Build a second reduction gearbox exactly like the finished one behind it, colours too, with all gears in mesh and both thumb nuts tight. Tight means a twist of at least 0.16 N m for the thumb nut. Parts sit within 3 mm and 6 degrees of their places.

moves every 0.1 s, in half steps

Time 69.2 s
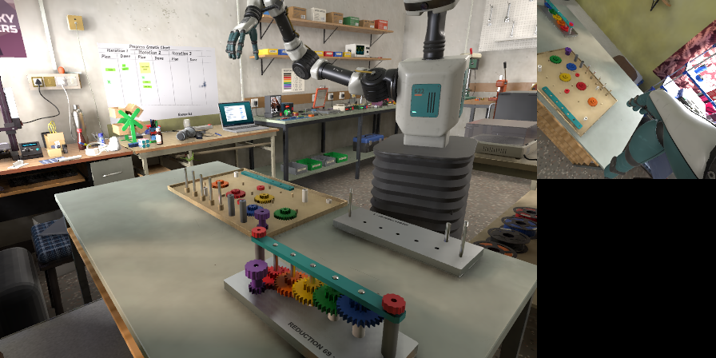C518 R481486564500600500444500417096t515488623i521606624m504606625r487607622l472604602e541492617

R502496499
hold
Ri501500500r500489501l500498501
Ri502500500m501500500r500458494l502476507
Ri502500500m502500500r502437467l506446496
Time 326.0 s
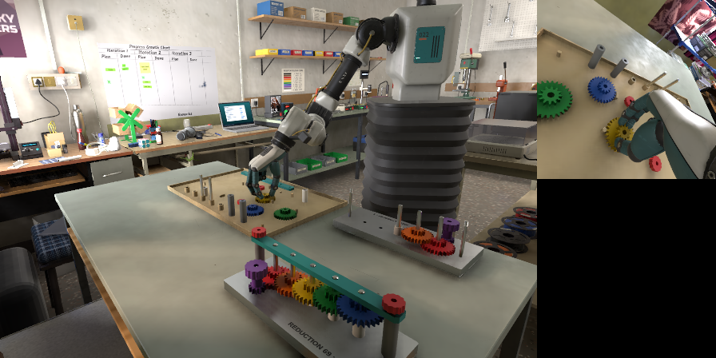C518 R495585470500600500406500467020t515527624i523561626m506564625r490540560l479540555e544542555

hold
Rr500501497l500501498
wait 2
R502492499r499501499l500501499
R502484499
R502470499
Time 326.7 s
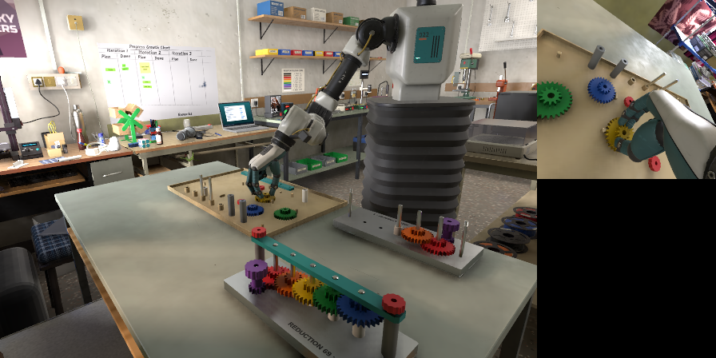C518 R495584470500600500406500467020t515528624i523560626m506564625r490541557l479541552e544542556

R502456499r500501499l500501499
R503438497t500507498i500496499m500495499
R504426494t500507498r500502499
R514420486500494500500t500504499i500498500m500497500
R527422476500488500500m500497499r500501500l500499501
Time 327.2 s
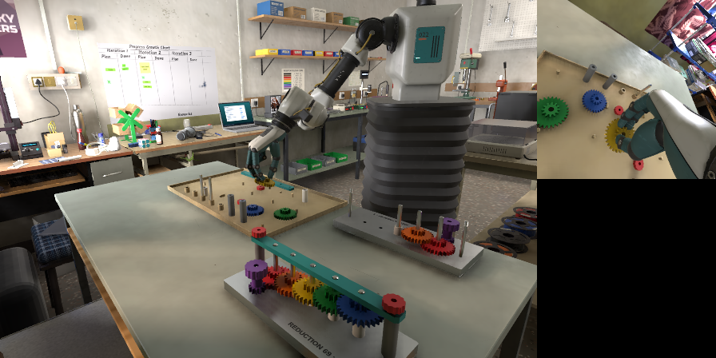C518 R496569469500600500406500466012t515532624i523557625m506561625r490543556l478542551e538537555

R544434460500482500500t500505499i500498499m500496499r500500501
R557452449500482500500
R564470441500484500500
R568482439500484500500t500504499i500499500m500498499l501500500
R499498503500500500500t500500501i500499501m500498501r500497509l501498508
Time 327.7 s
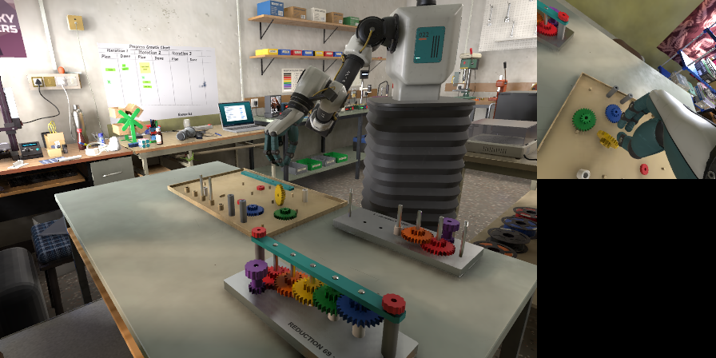C518 R510558456500600500412500452004t515537623i523555624m506557624r490543557l478541552e549543539

Rm500498502
Rt500500502i500498501m500497501
Rt500502501i500497501m500495500
Rt500504500i500497500m500495499
Rt499505500m500497500
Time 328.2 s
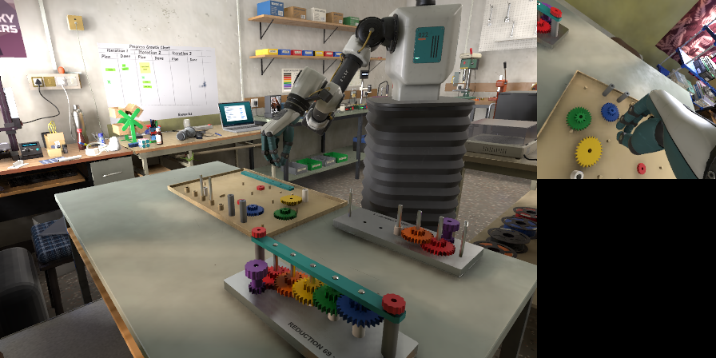C518 R506559460500600500411500455000t515538624i523552626m506552625r490540566l479539560e544541544

Rt500501501i501503501m500497499
Rt499487503i501520504m499491490
Rt499470503i497538503m499487472
Rt501463501i494544498m499492458
Rt501463496i492533495m500501463
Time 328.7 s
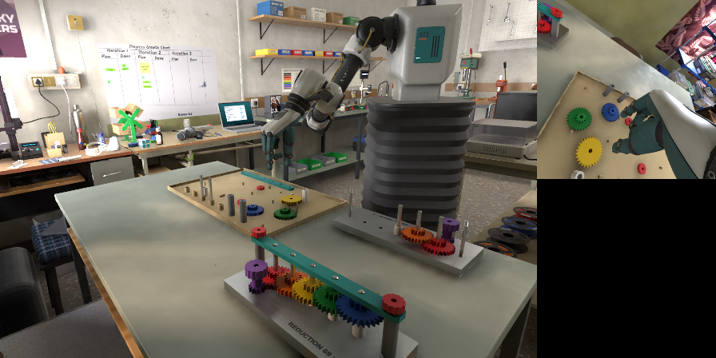C518 R506559460500600500411500455033t514514628i522587629m505538596r490540566l479539560e544541544

Rt501475495i495519495m501504481
Rt500485496i497508497
Ri498503499m501502497
hold
hold
